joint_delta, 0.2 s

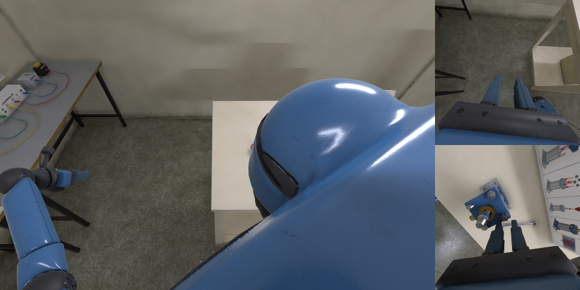R joints 96 51 40 0 -89 58, 12 -843 169, 0 -3 -100, 43 -90 3, 19. L joints -10 40 60 26 -77 132, 722 10 208, 31 -48 -82, -84 -54 0, 30. Torso joints 842. Base. Head -48 52. Camera 80 -55 877, 41 -46 -79, -74 -67 0

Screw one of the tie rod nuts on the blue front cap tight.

R493536427501538218500 L500501497500501499500 B500500500 E500500
